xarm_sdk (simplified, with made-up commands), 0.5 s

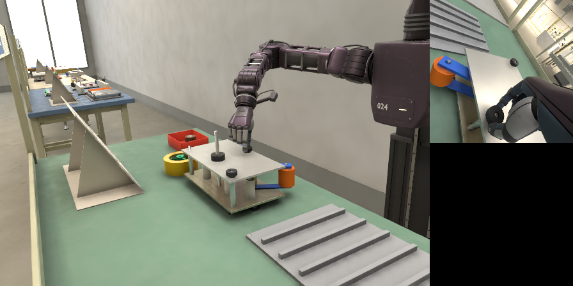R 467 -208 122, 0 0 -100, 74 67 0, 11, tips 12 23 104, 16 56 106, 6 37 60, -8 34 54, -18 33 49. Base. Camera 968 615 445, -42 -86 -30, -89 46 -7
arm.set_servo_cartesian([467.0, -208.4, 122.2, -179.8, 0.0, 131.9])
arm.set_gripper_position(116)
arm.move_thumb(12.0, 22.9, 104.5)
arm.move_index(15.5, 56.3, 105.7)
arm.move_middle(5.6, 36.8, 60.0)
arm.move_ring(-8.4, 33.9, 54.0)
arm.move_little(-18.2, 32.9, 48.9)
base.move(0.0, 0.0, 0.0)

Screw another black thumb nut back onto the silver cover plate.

arm.set_servo_cartesian([465.9, -207.3, 122.5, -179.8, 0.0, 112.0])
arm.set_gripper_position(0)
arm.move_thumb(18.0, 55.7, 89.1)
arm.move_index(19.3, 22.7, 87.7)
arm.move_middle(5.6, 36.8, 55.6)
arm.move_ring(-8.4, 33.8, 50.9)
arm.move_little(-17.5, 33.1, 45.5)
base.move(0.0, 0.1, 0.0)
